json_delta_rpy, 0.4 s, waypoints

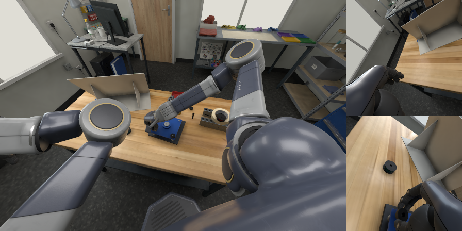R 491 -127 874, 0 -1 -100, 91 41 0, 20, tips 16 27 124, 24 61 125, 6 63 126, -10 43 56, -22 42 51. L 468 275 1120, 0 0 -100, -100 -1 0, 96, tips 15 12 123, 21 -106 124, 4 -106 125, -13 -107 122, -28 -104 102. Base. Head -30 50. Camera 101 -39 1436, 56 -32 -76, -50 -87 0

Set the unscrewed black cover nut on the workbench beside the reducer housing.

{"right": {"position": {"x": -5.8, "y": 38.7, "z": 18.9}, "rotation": {"roll": 0.0, "pitch": 0.0, "yaw": -4.2}, "grip": 0.05, "thumb": {"thumb_x": -0.6, "thumb_y": 12.0, "thumb_z": -3.0}, "index": {"index_x": -1.1, "index_y": -5.1, "index_z": -2.1}, "middle": {"middle_x": 0.0, "middle_y": -5.9, "middle_z": -3.0}, "ring": {"ring_x": -0.1, "ring_y": 0.3, "ring_z": -0.2}, "little": {"little_x": 0.4, "little_y": 0.0, "little_z": 0.0}}, "left": {"position": {"x": -0.1, "y": -0.4, "z": 0.1}}, "base": {"forward": 0.0, "left": -0.1, "turn_left": 0.0}}
